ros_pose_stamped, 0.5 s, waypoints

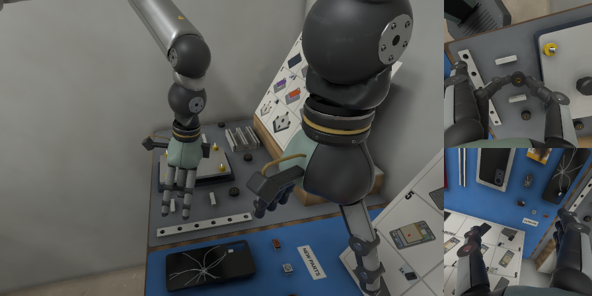R 398 -221 193, 0 0 -100, 0 100 0, 126, tips 0 -75 145, 23 74 147, 0 74 147, -23 74 147. L 381 126 46, -11 10 -99, 66 75 0, 20, tips 0 20 144, 23 -88 140, 0 -17 146, -23 -89 140. Base. Camera 188 -349 464, 46 71 -53, 82 -57 -5
right_pose: {position: {x: 0.3981, y: -0.2214, z: 0.1927}, orientation: {x: 0.000, y: -1.000, z: -0.001, w: 0.001}}
right_gripper: {position: 0.1261}
right_thumb: {thumb_x: 0.0000, thumb_y: -0.0753, thumb_z: 0.1451}
right_index: {index_x: 0.0230, index_y: 0.0737, index_z: 0.1467}
right_middle: {middle_x: 0.0000, middle_y: 0.0737, middle_z: 0.1467}
right_ring: {ring_x: -0.0230, ring_y: 0.0737, ring_z: 0.1467}
left_pose: {position: {x: 0.3807, y: 0.1264, z: 0.0461}, orientation: {x: -0.351, y: -0.933, z: -0.027, w: 0.069}}
left_gripper: {position: 0.0197}
left_thumb: {thumb_x: 0.0000, thumb_y: 0.0201, thumb_z: 0.1442}
left_index: {index_x: 0.0230, index_y: -0.0884, index_z: 0.1403}
left_middle: {middle_x: 0.0000, middle_y: -0.0173, middle_z: 0.1458}
left_ring: {ring_x: -0.0230, ring_y: -0.0888, ring_z: 0.1399}
base: {forward: 0.0000, left: 0.0000, turn_left: 0.000}

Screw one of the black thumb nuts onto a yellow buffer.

right_pose: {position: {x: 0.3985, y: -0.2203, z: 0.1930}, orientation: {x: 0.000, y: -1.000, z: 0.000, w: 0.001}}
right_index: {index_x: 0.0230, index_y: 0.0736, index_z: 0.1468}
right_middle: {middle_x: 0.0000, middle_y: 0.0736, middle_z: 0.1468}
right_ring: {ring_x: -0.0230, ring_y: 0.0736, ring_z: 0.1467}
left_pose: {position: {x: 0.3866, y: 0.1878, z: 0.0861}, orientation: {x: -0.250, y: -0.965, z: -0.017, w: 0.071}}
left_gripper: {position: 0.0057}
left_thumb: {thumb_x: 0.0000, thumb_y: 0.0111, thumb_z: 0.1408}
left_index: {index_x: 0.0230, index_y: -0.0834, index_z: 0.1424}
left_middle: {middle_x: 0.0000, middle_y: -0.0037, middle_z: 0.1402}
left_ring: {ring_x: -0.0230, ring_y: -0.0814, ring_z: 0.1432}
base: {forward: -0.0002, left: 0.0003, turn_left: 0.000}
